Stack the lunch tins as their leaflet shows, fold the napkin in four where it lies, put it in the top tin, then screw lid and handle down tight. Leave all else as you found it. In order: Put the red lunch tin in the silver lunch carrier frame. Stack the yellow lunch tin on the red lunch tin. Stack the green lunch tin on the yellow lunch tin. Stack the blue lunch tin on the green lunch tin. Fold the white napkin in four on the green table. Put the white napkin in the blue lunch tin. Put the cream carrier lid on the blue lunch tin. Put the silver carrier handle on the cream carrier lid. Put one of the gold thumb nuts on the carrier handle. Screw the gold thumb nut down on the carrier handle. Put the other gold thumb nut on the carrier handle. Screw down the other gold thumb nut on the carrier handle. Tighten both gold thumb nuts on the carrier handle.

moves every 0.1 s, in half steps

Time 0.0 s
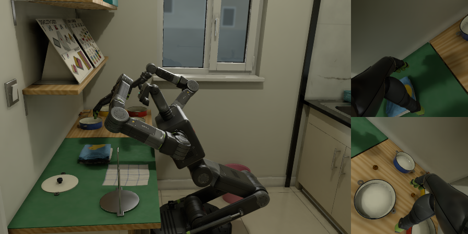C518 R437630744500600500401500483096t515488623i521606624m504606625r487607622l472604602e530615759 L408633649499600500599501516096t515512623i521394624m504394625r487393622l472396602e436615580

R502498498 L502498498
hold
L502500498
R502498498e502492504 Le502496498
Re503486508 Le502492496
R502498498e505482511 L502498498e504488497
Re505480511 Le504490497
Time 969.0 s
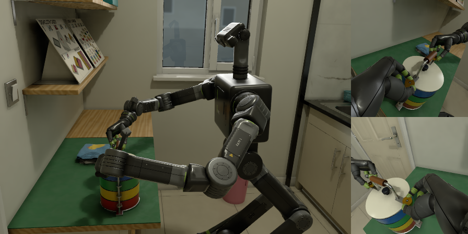C518 R447627530529564429407499462006t516531624i516559624m507545563r490543556l478542551e490609644 L454627487532564570591501458001t515464623i517441624m507455563r490457556l478458551e535611445

L497500494498510500500
L499500494498508500500
L499498494498506500500
L497498494498504500500
L497498496500504500500
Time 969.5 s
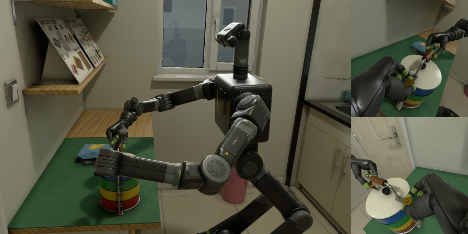C518 R447627530529564429407499462006t516531624i516558624m507545563r490543556l479542551e489609644 L454627487538564566586500450000t515463623i517440624m507455563r490457556l478458551e531610448

L498498496500506500500
L498498496498508500500
L499498494498506500500t502471485i505531484
hold
hold
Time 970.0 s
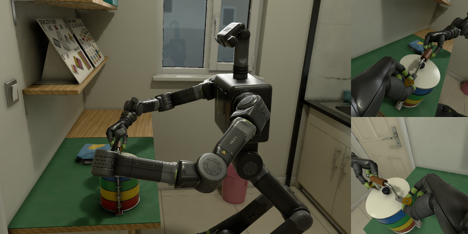C518 R447627530529564429407499462007t516531624i516558624m507545563r490543556l479542551e489609644 L454627487542564565584501445000t515462623i517440624m507455563r490457556l478458551e529610449

L502498502500500500500
hold
hold
Lt506476488i504520489
Rt497518494i503485495 Lt507475488
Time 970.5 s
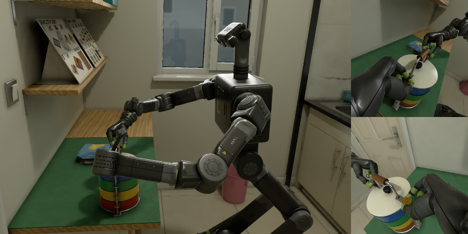C518 R448627529529564429408499462007t517530624i516559624m507545563r490543556l479542551e489609644 L455627487542564565583501444000t512456620i518452621m507455563r490457556l478458551e529610449

hold
Lt507473486i504521488
hold
Lt507475487i504520488
Lt505489495i501507496m500501503r500501502l500500502
Lt503511502i498488502m499501506r500502506l500501503
Lt503523503i497477504m499502508l500501505
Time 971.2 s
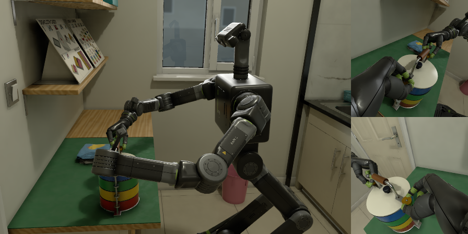C518 R448627529529564429407499462007t517530624i517559625m507545563r490543556l479542551e489609644 L455627487542564565583501444000t513458622i518451621m507456566r490458558l478459552e529610449

Li497475504m500500505r500501506l500501505
Li496473504r500501505l500501505
Li497483500m500500502l501501504
Rt500520493i501483493 Li499498500m500500504
Li501505500
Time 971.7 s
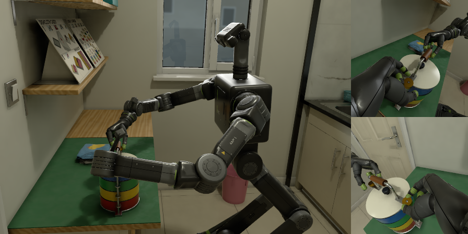C518 R447627530529564429407500462006t516530624i517557625m507545563r490543556l479542551e489609644 L454627487542564565583501445024t515478624i514421625m506457572r490460566l479461559e528610449

hold
hold
Li500502500
L502498502500498500500i500501500
L500498500498494500500
L500498498498488500500
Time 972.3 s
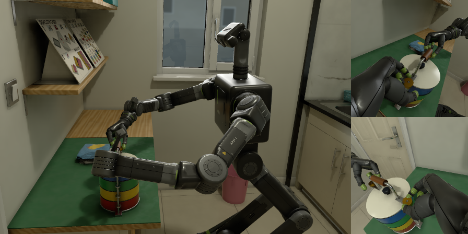C518 R447627529529564429408499462006t516530624i516557625m507545563r490543556l479542551e489609644 L454627487541564565585501447022t515479624i515427625m507457575r490460566l479461560e529610449

L502498498498480500500
L504500498500472500500
L504498500500466500500
L506498501500464500500
L506498501500462500500
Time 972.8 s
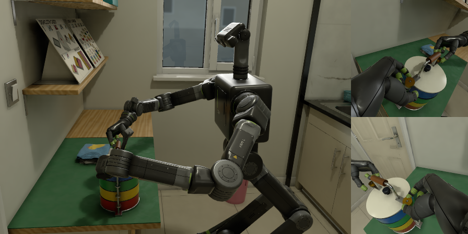C518 R447627529529564429408499462006t516531624i516557625m507545563r490543556l479542551e490609644 L454628486526564572594500466022t515479624i515427625m507457575r490460566l479461560e541612443

L504500500500462500500
L504498502500462500500
Rt500519494i503485494 L506498503498462500500
L506498503498462500500
L505498505500464502500
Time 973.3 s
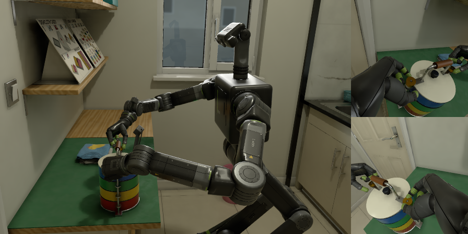C518 R447627529529564429408499462005t518531624i517557625m507545563r490543556l479542551e490609644 L454628486498565576600500503022t515479624i515427625m507456575r490460566l479461560e555609436

Ri502484494 L505498505500464500500e541468479
L505498505500464500500
L503496504500466500500
L503498506500472500500
L503498506500478500500
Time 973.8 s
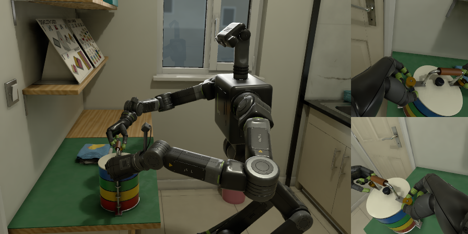C518 R447627529529564429407499462005t518531624i516557625m507545563r490543556l479542551e489609644 L454628486476565572595500532022t515479624i515428625m507456575r490460566l479461560e562603432

L502498504500486500500
hold
hold
hold
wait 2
L502500502
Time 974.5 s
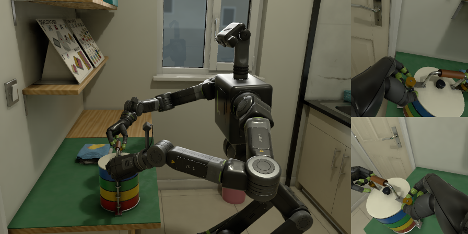C518 R447627529529564429408499462005t518531624i516557625m507545563r490543556l479542551e489609644 L454628486471565571593500537022t515479624i515428625m507456575r490460566l479461560e563603432

hold
hold
hold
R502498502500500500500t498518494
hold
hold
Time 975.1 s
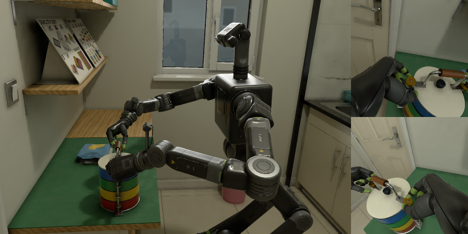C518 R447627529528564429407499462005t517532624i516557625m507545563r490543556l479542551e489609644 L454629486472565571593500537022t515479624i515428625m507456575r490460566l479461560e563603432

hold
R502498502
hold
hold
hold
R502498502
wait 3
Rt500517495
Rt500508498i501492497 L502496502500498500500
Rt500499500i500501500 L502494500500496500500
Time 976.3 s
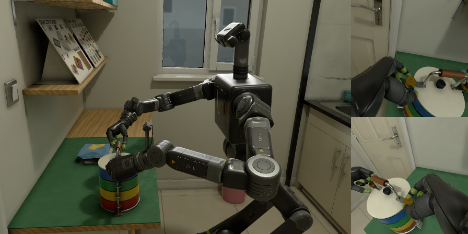C518 R448627529529564429407499462005t516531624i516557625m507545563r490543556l479542551e489609644 L454628486471565570592500538022t515479624i515428625m507456575r490460566l479461560e563603432

L502494498500492502500
Rt500499500i500501500 L502494498500488502500
R499500506500494500500t500499500i500502500 L502494500500488500500
R495500509500488500500t500497500i500503500 L500494500500488500500
R495498507500486500500t499491500i499512500m500500503r500499502l500499501 L500494500500490500500
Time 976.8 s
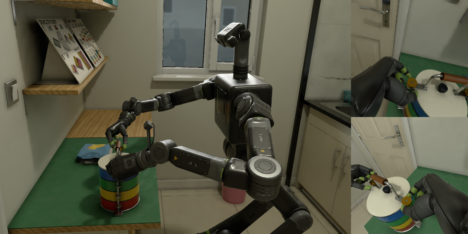C518 R447628530532564430409499458011t517528625i516561625m507545563r490543556l479542551e489609644 L453628485465565568589500546022t515479624i515428625m507456575r490460566l479461560e564603432

R498496504500486500500t498489499i499514499m500499506r500498506l500498505 L500494500500494502500
Rt498492499i499509500m499498508 L502496500
Rt499499500m499499507r500499505l500499505
Rt500503501r500499505l500499504 L502498502500500500500
R502498502i500499500m500500502l500499504
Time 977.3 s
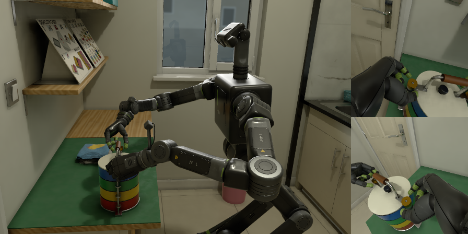C518 R447627530536564432412500453024t515520625i515573625m506543573r490541564l479539558e489608643 L453627485462564567587501549022t515479624i515428625m507456575r490460566l479461560e565603432

Rt500502500m500500502
R502498502500506500500t500506499i500495500r500500501
R504498502500516500500
R503498504500526500500i500495500
R506498503500530500500t500498500i500495500
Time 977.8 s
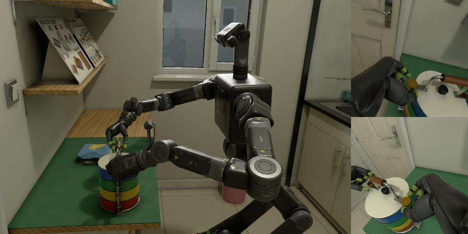C518 R447627530527564428406500465017t515524624i515568625m506543574r490541566l479539560e489609644 L453627485462564567587501549022t515479624i515428625m507456575r490460566l479461560e565603432

R504496502500524500500i500495500e503506504
R502498502498514500500i500495500
R502498502i500495500
R502500502500502500500i500495500 L502496502
R502496502i501495500
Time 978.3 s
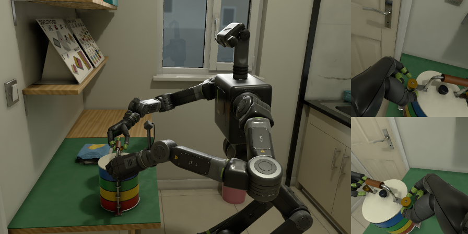C518 R447628530520564426404500474016t515522624i515562626m506543574r490541566l479539560e490610645 L453627485462564567587501549022t515479624i515428625m507456575r490460566l479461560e565603432

Rt500501500i500498499
Rt500506499i501495498m500500499r500500499l500500499
Rt501510498i502491496m500500497r500500497l501500497
Rt501512498i502489497
Rm500500497r500500497l501501497 Lt500498500i500503500
Rt501510498i501489497m500500497r500500497l500500497 L502500502500506500500t500495500i500505500
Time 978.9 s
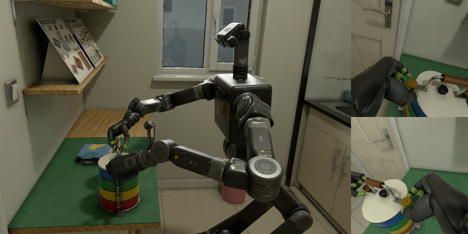C518 R447627530520564426404500473013t515525624i516561625m506544571r490541563l479539557e490610645 L453627485462564567587501549021t515478624i515428625m507456575r490460566l479461560e565603432

Rm500500497l500500498 L500500502500510500500i500505500
Rm500500497r500500497l500500498 L500498500500510500500t500496500i500505500
L502496500500506500500t500496500i500505500
Rm500500497r500501497l500501498 L502498500500504500500t500496500i500505500
L502498502t500501500i501505500
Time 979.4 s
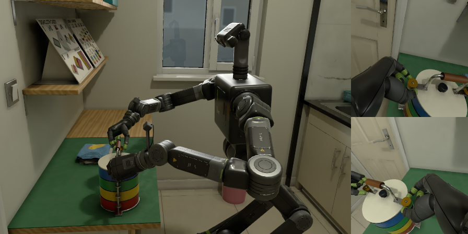C518 R447627530520564426404500473013t515524624i515560625m506544567r490541559l479540553e490610645 L453628485467564569590500543012t515473625i515435626m507456575r490460566l479461560e564602432

Rm500500497l500501498 Lt500492498i501508498m500500499
Rm500500497r499501498 Lt502477493i504521492m500500497r500500498l500500498
Lt503464485i506533484r500500497
Lt504462482i507535481m500500497l501500497
Rm500501499r500501499l500501499 Lt503461482i506536481m500500497r500500497
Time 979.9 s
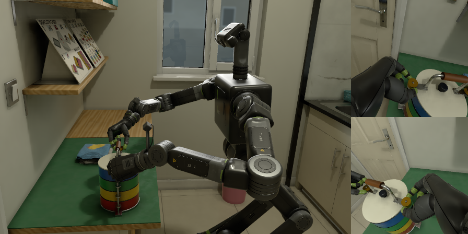C518 R447627530520564426404500473013t515524624i515560625m506544563r490542556l479541551e490610645 L453628485467564569590500543009t516471624i515438625m507456571r490460563l479461557e564602432

Lm500500497r500500497l501500498
Lm500500497l500500498
L502496502500504500500m500500497r500500497l500500498
L502496502500510500500
L502498502500514500500m500500497r500499497l500500498
L502498502500518500500
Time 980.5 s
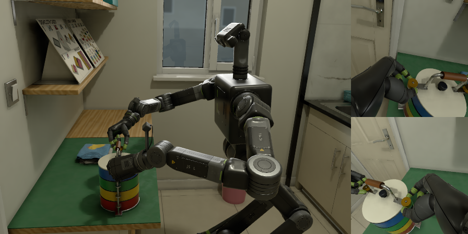C518 R447627530520564426404500473014t515524624i516560625m506545563r490543556l478542550e490610645 L453628485470564571592500539009t516471624i515438625m507456567r490460559l479461554e564602432

L500496504500520500500m500500497r500499498l500499498
L500496504500520500500
L500496504500522500500
L500496504500522500500m500499499r500499499l500499499e483508506
L499496506500522500500
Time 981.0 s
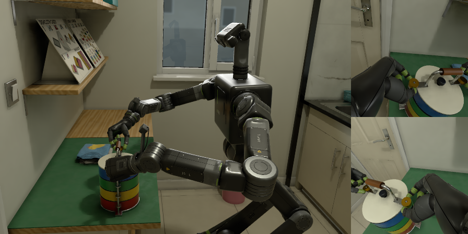C518 R447627530520564426404500473014t515524624i516560625m506545563r490543555l478542550e490610645 L453628484482564574597500523007t514470624i515438625m507456563r490459557l479460552e561603433

L499498510500520500500
L499498512500520500500
L499496512500518500500
L501496512500514500500
L502496514502508500500
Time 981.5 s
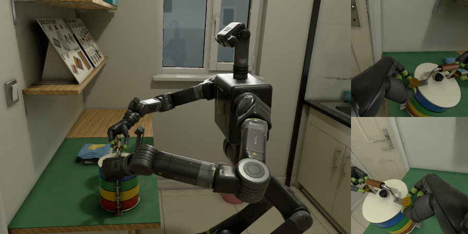C518 R447627530520564426404500473014t515524624i516560625m506545563r490543555l478542550e490610645 L453628483494565576600500508007t514469624i515439625m507455563r490458556l478459551e556606435

L502496514
Lt506464483r500499499l500499500
Rt501507499i501493498
Rt501504500i500496499m500500501r500500501l500500501 L503498512500504500500
Rm500500502r500500502l500499502 L502498514500510500500
Rm500499503r500499503l501499503 L502498514500518500500
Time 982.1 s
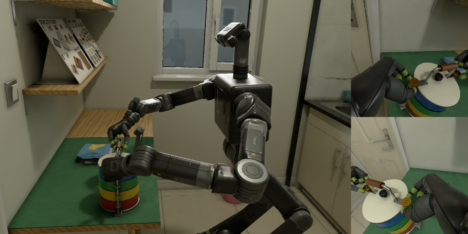C518 R447627530520564426404500473015t515523625i515560625m506545564r490543557l478542551e490610645 L453628484496564576600501505007t514469624i515439625m507455563r490457556l478458551e555607435

L502498514500522500500
L500498516500522500500
Rt501507499i501494499m500500501r500500501 L502500516500522498500
Rt500505499m500500501 L500498514502520500500t508479490i504519489
Rt500505499i501496499 L499492508502520500500t508485493i503514492
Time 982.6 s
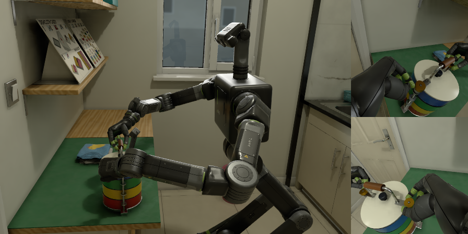C518 R447627530520564426404500473010t516526624i516557625m506544566r490542559l479541554e490610645 L453629485510564576599500487000t510449616i519460616m507455563r490457555l478458551e549610438

R502498502t500506499 L502498500498496500500t505513508i496479509m499501512r500503511l501503509
Lt505511507
Lt506510507
L502496502500498500500t507506504
Rt499505499 Lt508503502i499496502m500500499l500500499
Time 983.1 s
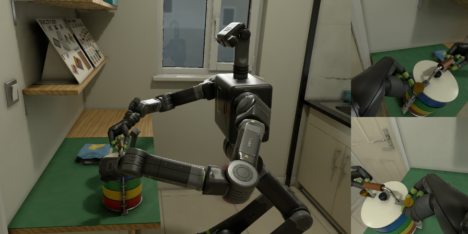C518 R447627530520564426404500473010t516526624i516558625m507544567r490542559l479541554e490610645 L453628485509565576599500488000t508451621i518451622m506456574r490460566l479461560e549610438

R500498502i500494499 Lt509489495i502511495m500500497r500500497l500500498
Lt511477487i505522487l500500497
Lt511474485i505523485m500500497r500500497
R502498504t500506499i501495498 Lt510480488i503517489m500500497r500500497l500500497
R502498502 Lt510482490i503515491m500500497r500500497
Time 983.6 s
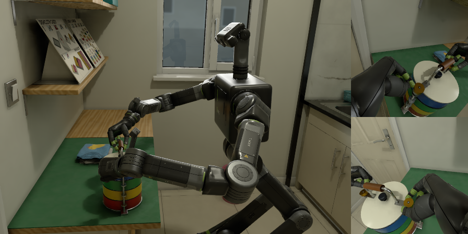C518 R447627529520564426404500473010t516526625i516556626m507544567r490542559l479541554e490610644 L453629485508565576599500489000t509445618i519458619m506455571r490460562l479461556e550610438

Lt510481489i503516490m500500497r500500497l500499498
Lm500500497r500500497l500499498
Lt510480488i504518488m500500497l500499498
Rt500506499i501496499 Lm500500497r500499498l500499498
Rt500502500i500499500 L504494498t506514506i497484506m500502502r500500503l500501502
Rt500499500i500501500 L503488492t506508504i498491504m500503505r500500507l500502506
